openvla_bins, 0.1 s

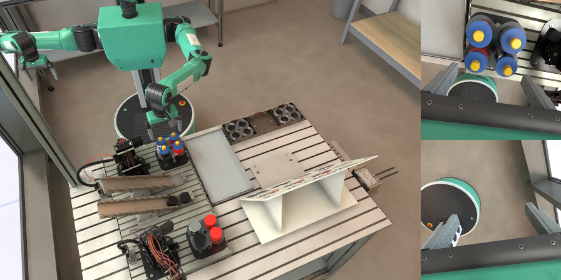R -812 -302 1534, 1 61 79, -99 12 -8, 110. L -177 -31 1259, 1 62 78, -92 31 -23, 105. Base. Camera 1926, -1 -62 -78

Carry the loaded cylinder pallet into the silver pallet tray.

128 128 128 128 128 128 255 128 130 130 128 128 128 244 128 128 128
